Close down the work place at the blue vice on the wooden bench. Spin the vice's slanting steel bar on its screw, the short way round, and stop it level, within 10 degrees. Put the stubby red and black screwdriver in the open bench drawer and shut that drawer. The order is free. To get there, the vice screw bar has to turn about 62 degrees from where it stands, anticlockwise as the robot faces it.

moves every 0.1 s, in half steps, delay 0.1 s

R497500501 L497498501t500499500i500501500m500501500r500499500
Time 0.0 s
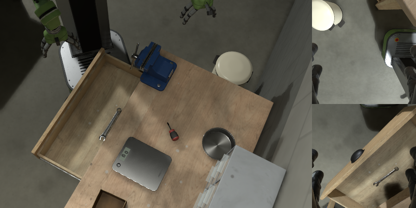C569 R418844438500600500595500531126t518426647i518574647m482574647r482426647e387809503 L571844488500600500405500469126t518574647i518426647m482426647r482574647e507809519

L492494477502514497500t500494500i500506500m500506500r500494500
L484488440504538489500t500488500i500512500m500512500r500488500e491496479
L478484414507554483500t500489500i500512500m500512500r500488500e487494470
L474484404508558482500t500491500i500511500m500511500r500489500e489496466
L474482404507558483500t500494500i500511500m500511500r500489500
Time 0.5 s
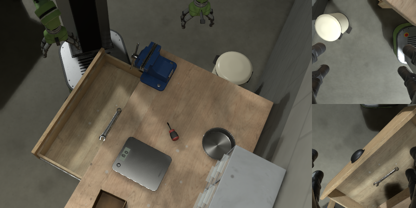C569 R418844438500600500595500531126t518426647i518574647m482574647r482426647e387809503 L567841470512599504401512508102t518560647i518441647m482441647r482559647e505808513

L475482407507558483500t500495500i500511500m500511500r500489500
R498498503 L476482408505558482500t500495500i500511500m500511500r500489500
L475484410505560482500t500493500i500511500m500511500r500489500
L475482410507560483500t500492500i500511500m500511500r500489500
L476482408507558483500t500491500i500512500m500512500r500488500
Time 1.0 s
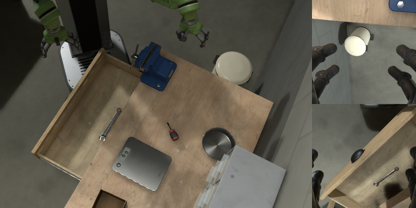C569 R418844438500600500595500531126t518426647i518574647m482574647r482426647e387809503 L562837445528596500422522558075t518549647i518458647m482458647r482542647e503808503

L476482408504558484500t500491500i500505500m500505500r500495500
L476484408504558484500t500491500i500505500m500505500r500495500e491492463
L478484409505558482500t500492500i500504500m500504500r500496500e491490463
L477482411505560482500t500500499i500502500m500502500r500498500e492492461
L477482411507560483500t500492498i500514497m500514497r500486497
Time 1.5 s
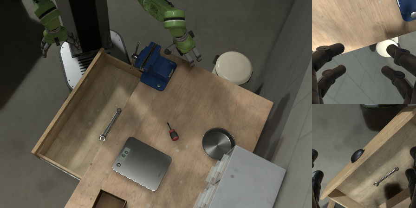C569 R418844438500600500595500531126t518426647i518574647m482574647r482426647e387809503 L556833420539591489466526590058t518539646i518465647m482465647r482535647e501805493

L477482411505558482500t500497500i500501500m500501500r500499500
L478484409505558482500t500496500
L480484410505560482500t500499501
L480482410507560483500
L480484410507560483500
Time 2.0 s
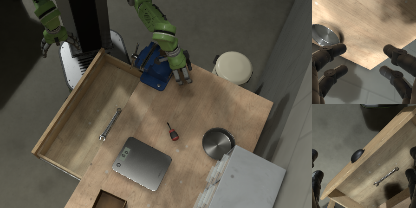C569 R418844438500600500595500531126t518426647i518574647m482574647r482426647e387809503 L551829398543587475515521597052t518534647i518466647m482466647r482533647e500801482

L480482410504560484500
L482482411504558484500
L482482411504558484500
L482484411505560482500
L483484412505560482500
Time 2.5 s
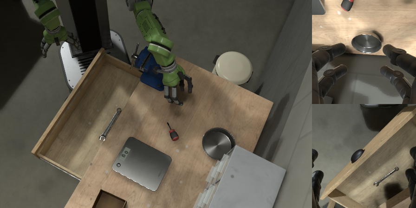C569 R418844438500600500595500531126t518426647i518574647m482574647r482426647e387809503 L546825373537583459564509576052t518534647i518466647m482466647r482534647e501794470

L482482411507560483500
L487484435504544489500
L494490471500522496500
L501498498498506499500
R500498504
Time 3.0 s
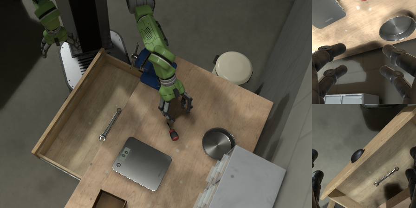C569 R418844438500600500595500531126t518426647i518574647m482574647r482426647e387809503 L543823359531582452585500553052t518534647i518466647m482466647r482534647e502786462

hold
hold
hold
L500500504
hold
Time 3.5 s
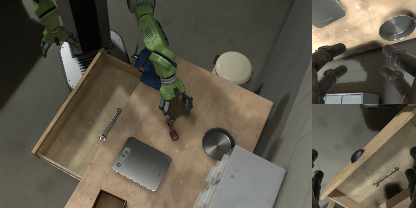C569 R418844438500600500595500531126t518426647i518574647m482574647r482426647e387809503 L543823359531582451585500553052t518534647i518466647m482466647r482534647e502786463

hold
hold
R499502502 L500500504
R499512502e501512498 L499510502e501504498
R499524502e501524498 L499522502e501518498
R501536503e501536498 L499536502e501530498
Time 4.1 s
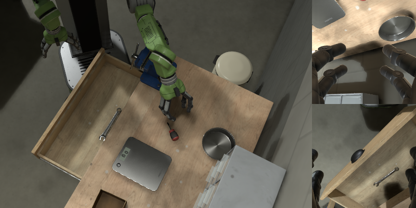C569 R418846438500600500595500531126t518426647i518574647m482574647r482426647e387811503 L543825359531582451585500553052t518534647i518466647m482466647r482534647e502788463

R501544503e501546498 L499544502e500540500
R499550502e501552498 L499550502e500546500
R499550502e501552498 L498548503e500548500
R499544502e501546498 L500542504e501544498
R499540502e501542498 L501540503e501542498
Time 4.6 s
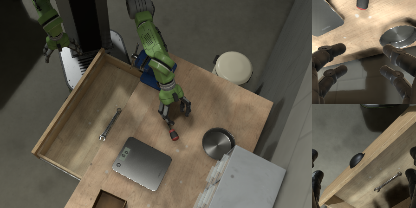C569 R418858438500600500595500531126t518426647i518574647m482574647r482426647e387824503 L543837359531582451585500553052t518534647i518466647m482466647r482534647e502800463

R499542502e501542498 L501542503e501542498
R499544502e501544498 L499542502e501542498
R499544502e501546498 L499542502e501542498
R499542502e501546498 L499542502e501542498
R499542502e501544498 L498542503e501542498
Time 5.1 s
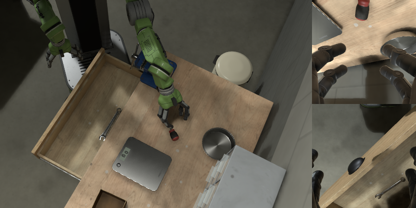C569 R418870438500600500595500531126t518426647i518574647m482574647r482426647e387836503 L543849359531582451585500553052t518534647i518466647m482466647r482534647e502811463

R501540503e501542498 L498540503e501542498
R501540503e501542498 L498538503e501542498
R499540502e501542498 L499538502e501540498
R499542502e501542498 L499540502e501540498
R499540502e501542498 L499540502e501540498
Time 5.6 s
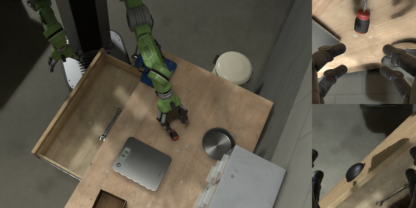C569 R418881438500600500595500531126t518426647i518574647m482574647r482426647e387847503 L543859359531582451585500553052t518534647i518466647m482466647r482534647e502823463

R499538502e501540498 L501538503e501540498
R499532502e501536498 L501532503e501536498
R498522503e502526497 L499522502e500528496
R499510502e500514496 Le500514496
R499502502e501504498 L498500503
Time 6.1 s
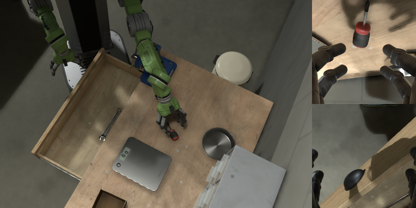C569 R418889438500600500595500531126t518426647i518574647m482574647r482426647e387854503 L543868359531582451585500553052t518534647i518466647m482466647r482534647e502831463

Re501498498
hold
Re500502496 Le499498497
hold
hold
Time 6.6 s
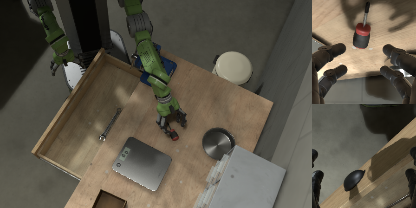C569 R418889438500600500595500531126t518426647i518574647m482574647r482426647e387854503 L543868360531582451585500553052t518534647i518466647m482466647r482534647e502831463

L505520487500508500500
L510540474500514500500
L513544473500514500500
L514538476498510499500
L512534479
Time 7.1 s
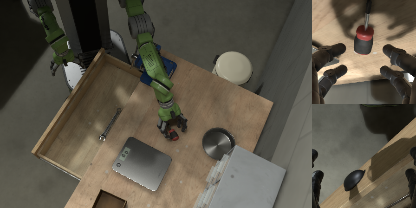C569 R418889438500600500595500531126t518426647i518574647m482574647r482426647e387854503 L545875354527582450589499546052t518534647i518466647m482466647r482534647e505829459

L509528484t500497500i500503500m500503500r500497500
L505516491t500491500i500509500m500509500r500491500
L501506498t500488500i500512500m500512500r500488500
Lt500491500i500509500m500509500r500491500
Lt500496499i500507498m500507498r500493498
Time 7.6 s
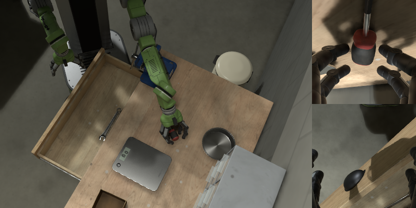C569 R418889438500600500595500531126t518426647i518574647m482574647r482426647e387854503 L547881351526582449589500545033t518524647i518475647m482475647r482525647e506827457

Lt500493498i500511497m500510497r500490497
L499498502t500491497i500514496m500512496r500488496
Li500513496
L499494502t500489497i500514496m500507498r500493498
L498484503
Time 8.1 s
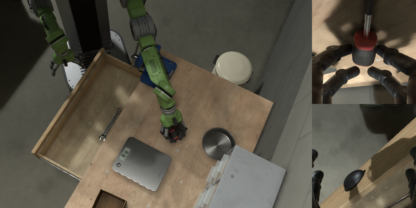C569 R418889438500600500595500531126t518426647i518574647m482574647r482426647e387854503 L547881351526582449589500545029t518523647i518478646m482489643r482511643e506826457

L498470503
L498454503
L500444504
L500460504
hold
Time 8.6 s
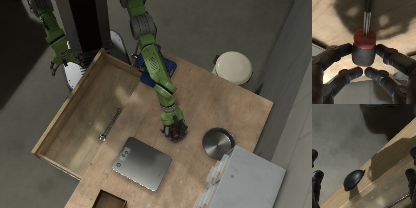C569 R418889438500600500595500531126t518426647i518574647m482574647r482426647e387854503 L547871351526581448589500545029t518522647i518477646m482491642r482509642e506824457

L499498502
hold
hold
hold
hold
L497496505
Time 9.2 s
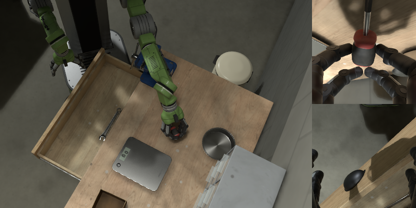C569 R418889438500600500595500531126t518426647i518574647m482574647r482426647e387854503 L547871351526582449589500545029t518522647i518477646m482491642r482509642e506823457

hold
hold
L498496503
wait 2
L459498523
L420498547
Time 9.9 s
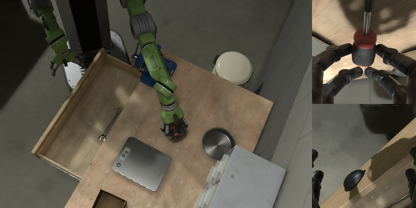C569 R418889438500600500595500531126t518426647i518574647m482574647r482426647e387854503 L546870351526582449589500545029t518522647i518477646m482491642r482509642e504826458

L403500564
L407496569
L413500575
L419502578i500513496m500499500r500501500
L421502582
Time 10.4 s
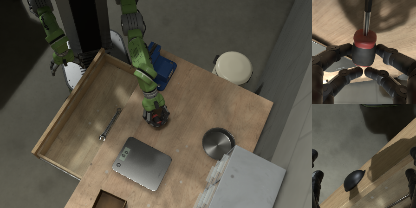C569 R418889438500600500595500531126t518426647i518574647m482574647r482426647e387854503 L521870370527581448589500545029t518522647i518477647m482491642r482509642e492844475

L421500582
L421500582
L419500581
L419500581t500489496i500514496m500501500r500499500
L421500582
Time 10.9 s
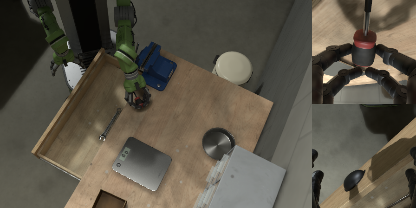C569 R418889438500600500595500531126t518426647i518574647m482574647r482426647e387854503 L503870389526581448589500545029t518522647i518477647m482490642r482510642e483854493

L425506579
L431516573
L443534564
L454552557
L467574546
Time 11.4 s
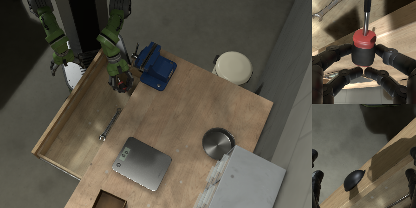C569 R418889438500600500595500531126t518426647i518574647m482574647r482426647e387854503 L485875408527581448589500545029t518522647i518477647m482491642r482509642e479860509

L479590536502500501500
L487600532
L490604529
L491604527
L491600525
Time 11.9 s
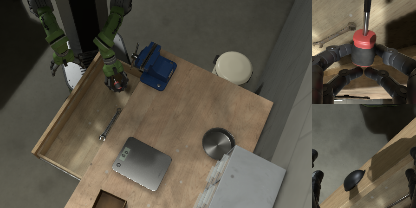C569 R418889438500600500595500531126t518426647i518574647m482574647r482426647e387854503 L481903417527582449589499545029t518522647i518477647m482491642r482509642e480870522

L494586519
L497568514
L498548508
L498534503t500492498i500511497
L499520502t500497499i500504499
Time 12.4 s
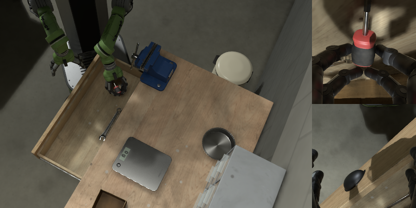C569 R418889438500600500595500531126t518426647i518574647m482574647r482426647e387854503 L480919419526582449589500545029t518522647i518477647m482491642r482509642e481874526

L501508503t500501500i500499500m500499500r500501500
L500502504t500501500i500499500m500498500r500502500
Lt500502500i500498500m500497500r500503500
Lt500502500i500498500m500497500r500503500
Lt500505500i500495500m500491502r500509502
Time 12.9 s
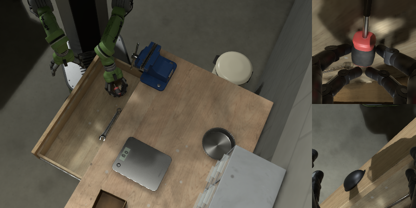C569 R418889438500600500595500531126t518426647i518574647m482574647r482426647e387854503 L479921420526582449589500545034t518524647i518474647m482489642r482511642e481874526

Lt500510500i500490500m500482503r500518503
Li500492500m500481504r500519504
Li500496499m500485502r500515502
Lt500501500i500499500m500492501r500508501
L500498500
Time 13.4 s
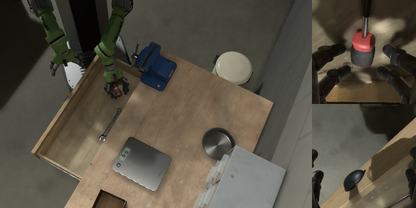C569 R418889438500600500595500531126t518426647i518574647m482574647r482426647e387854503 L479921420526582449589500545052t518534647i518466647m482469646r482531646e481874526

L501500498m500498500r500502500
hold
hold
hold
L500456504499498502500
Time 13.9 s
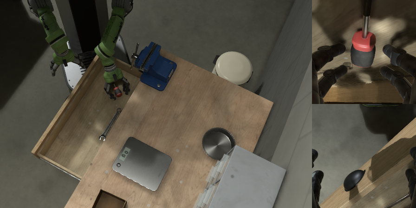C569 R418889438500600500595500531126t518426647i518574647m482574647r482426647e387854503 L480921419526582449589500545052t518534647i518466647m482466646r482534646e481874526

L497414505498494503500
L489390512495484509500
L480390519492474514500
L473388524490466517500
L472388525489462519500
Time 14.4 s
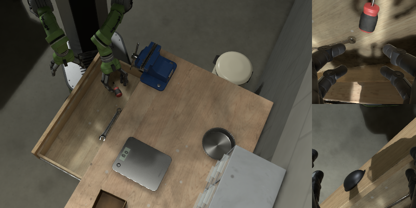C569 R418889438500600500595500531126t518426647i518574647m482574647r482426647e387854503 L476896423527581449580511559052t518534647i518466647m482466646r482534646e480869525

L474390529488462521500
L481394533488462521500
L493404544488462521500
L507414557490460522500
L522428570490460522500e512470532
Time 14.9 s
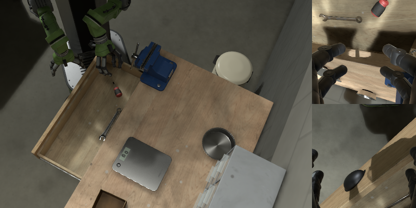C569 R418889438500600500595500531126t518426647i518574647m482574647r482426647e387854503 L473870433529581449552531579052t518534647i518466647m482466646r482534646e479863524

L537438581488460521500
L546446589488460521500
L551450592490460522500
L553450593491460520500
L550454586490464517500
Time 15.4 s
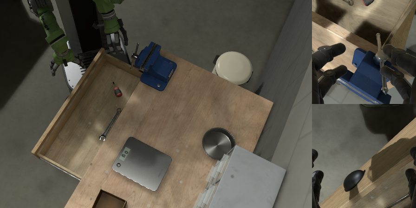C569 R418889438500600500595500531126t518426647i518574647m482574647r482426647e387854503 L485856455530582451516547587052t518534647i518466647m482466646r482534646e485857539

L532470557493476512500
hold
hold
hold
L500500500
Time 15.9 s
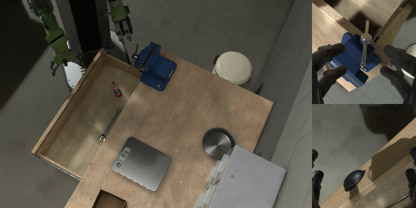C569 R418889438500600500595500531126t518426647i518574647m482574647r482426647e387854503 L489852462531582451504550586052t518534647i518466647m482466646r482534646e486855544

hold
L507512500
L518536492
L526552487
L529558486
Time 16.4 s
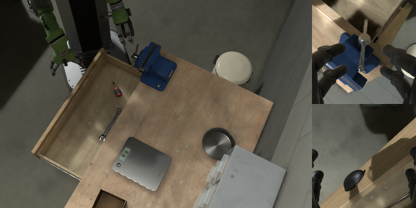C569 R418889438500600500595500531126t518426647i518574647m482574647r482426647e387854503 L492859460531582451504550586052t518534647i518466647m482466646r482534646e485861544

L525550496
L521534512
L516524525
L514522531
L514526529
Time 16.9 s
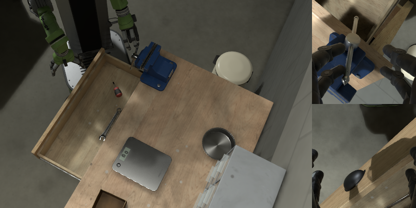C569 R418889438500600500595500531126t518426647i518574647m482574647r482426647e387854503 L498868464531581451504551586052t518534647i518466647m482461646r482534646e484868550

L513530526m500506501
L511532520m500507501
L509534517m500508500
L506532510m500509500
L503530506m500508499
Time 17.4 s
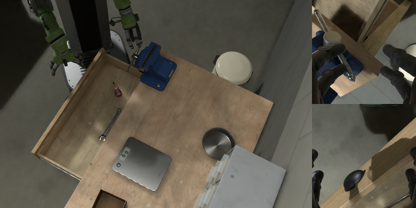C569 R418889438500600500595500531126t518426647i518574647m482574647r482426647e387854503 L500875468531581451504551586052t518534647i518466647m482464647r482534646e483871559

L501522505
Lm500507499
hold
hold
R481522512496512495500 L477482512
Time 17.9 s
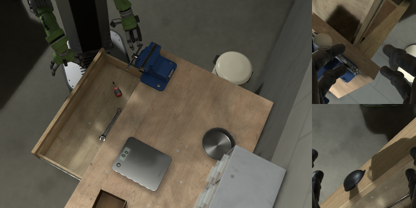C569 R418889438500600500595500531126t518426647i518574647m482574647r482426647e387854503 L500878468531581451504550586052t518534647i518466647m482466647r482534646e483871561

R464544523492522491500 L456464521
R459556527490528490500e479562562 L447466520m500499500
R467558522490528490500e482552559 L450484515m500496501
R478564515492530491500e487548555 L452496512e547480483
R485568510492528491500e493526528 L452498512m500497500e543478481
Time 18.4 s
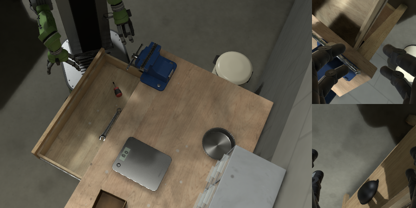C569 R410903443508599491599493508126t518426647i518574647m482574647r482426647e383869517 L488872473531582451504550586052t518534647i518466647m482468647r482534646e495867558

R492572507490528490500 L452496512
R492574507488528489500 L456498509
R492572507488530489500 L471498506
R492568507491528488500
R496544507495516493500
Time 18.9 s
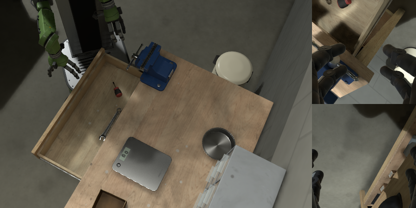C569 R408921444514597480597483483126t518426647i518574647m482574647r482426647e380874530 L479872475531582451504550586052t518534647i518466647m482466647r482534646e501863554

R498516503497506498500
hold
hold
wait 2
L498500499
L499502497
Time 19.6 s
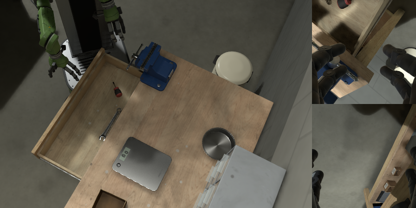C569 R408923445514597478596482481126t518426647i518574647m482574647r482426647e380874532 L479872475531582451504550586052t518534647i518466647m482466647r482534646e501864554

hold
hold
hold
R519500490
R539502481498500499500
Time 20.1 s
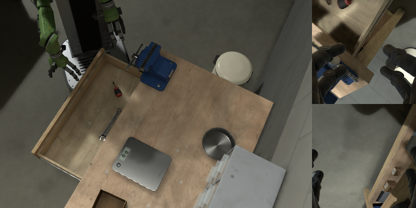C569 R409923444514597478596482481126t518426647i518574647m482574647r482426647e379874531 L479872475531582451504550586052t518534647i518466647m482466647r482534646e501864554

R554504471495500497500 L500500500
R561506466492500493500
R572506463489500491500
R586508455485500489500m500513496
R596510449482500487500i500507498m500519494
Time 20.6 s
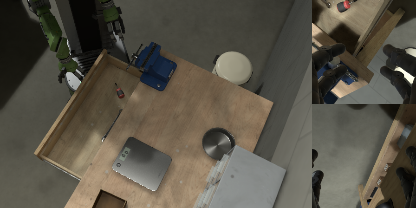C569 R428925434519593469595474483126t518426647i518569648m482560651r482426647e377878520 L479872475531582451504550586052t518534647i518466647m482466647r482534646e501864554

R597510447482498487500i500508497m500521493
R596510449482498487500i500508497m500523492
R595508451482500487500i500508497m500524491
R595506451480500486500m500524489
R595504451481498485500i500505498m500524489
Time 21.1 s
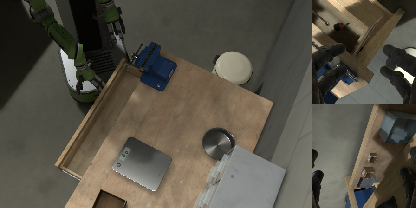C569 R451929421527585455592463487126t518426647i518575647m482568649r482426647e382883507 L479872475531582451504550586052t518534647i518466647m482466647r482534646e501864554

R595504451481496485500i500504498m500524488
R596504449480498486500i500503498m500524488
R596504449482498487500m500524488
R596500449484498488500i500501499m500524488
R595498451489498491500i500497501m500523488
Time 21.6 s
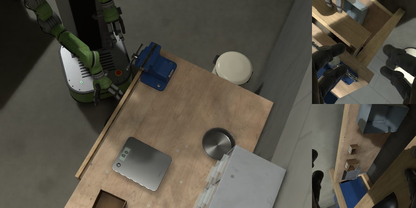C569 R472931410535576444588454493126t518426647i518578645m482572647r482426647e393884496 L479872475531582451504550586052t518534647i518466647m482466647r482534646e501864554

R590494455
R574492464i500497502m500522488
R554490473
R539492481498498499500
R527494485m500513492
